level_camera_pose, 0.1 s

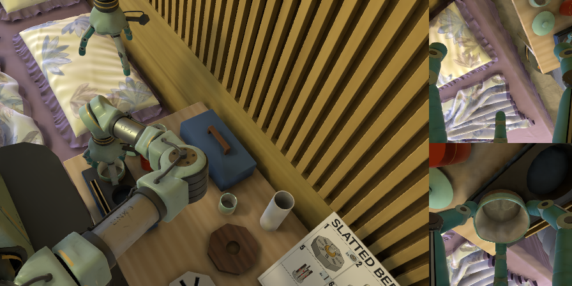R -181 919 526, -1 100 0, -61 0 -79, 70, tips 0 -42 146, 39 23 147, -36 22 147. L -193 718 778, 0 100 0, 57 0 -82, 142, tips 0 82 147, 71 -41 147, -71 -41 147. Camera 1741, 11 82 57, 99 -13 0
R455730382499600500439500421070t500500500i500500500m500500500 L452680444500600500557500418142t500500500i500500500m500500500

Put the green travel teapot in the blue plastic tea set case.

R455730382500600500439500421056t500501500i500500501m500500501
